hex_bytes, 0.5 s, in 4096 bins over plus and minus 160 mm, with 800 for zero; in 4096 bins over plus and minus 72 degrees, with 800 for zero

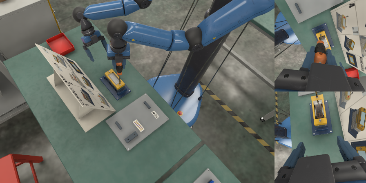R -162 871 704, 37 82 -44, -76 0 -65, 92. L -45 750 548, 0 100 1, -100 0 -9, 31. Base. Camera 1824, 5 88 48, 100 -5 0

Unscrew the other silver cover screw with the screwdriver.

8008008008008008000687F67F47FF7F77FD4C9FEB800800800
